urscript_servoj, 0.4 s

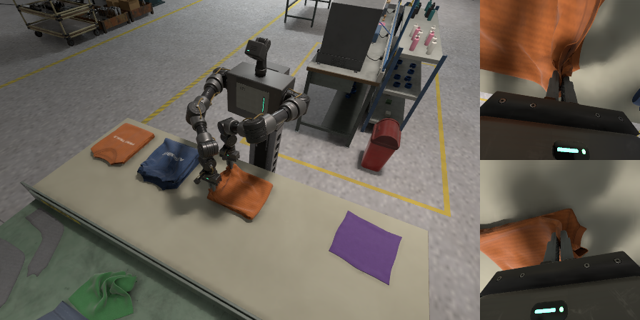R joints 89 -11 -107 51 -72 12 -28, 587 38 896, -1 9 -100, 4 -100 -9, 5. L joints 98 -5 -114 112 -70 -4 29, 399 26 898, 8 9 -99, 8 -99 -8, 6. Torso joints 759. Base. Camera 1239 617 2016, -59 -37 -72, -54 84 2
servoj([1.5535, -0.1836, -1.8665, 0.8937, -1.2539, 0.2146, -0.4918]) # right
rq_move(244) # right
servoj([1.7128, -0.0874, -1.9962, 1.9546, -1.2281, -0.0615, 0.5136]) # left
rq_move(240) # left
set_torso([0.759])
set_base([0.000, 0.000, 0.0000])

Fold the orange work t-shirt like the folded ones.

servoj([1.5666, -0.2036, -1.8721, 0.8788, -1.2755, 0.2242, -0.4883]) # right
rq_move(255) # right
servoj([1.7240, -0.0719, -1.9845, 1.9749, -1.2273, -0.0582, 0.5175]) # left
rq_move(244) # left
set_base([0.000, 0.000, -0.0001])
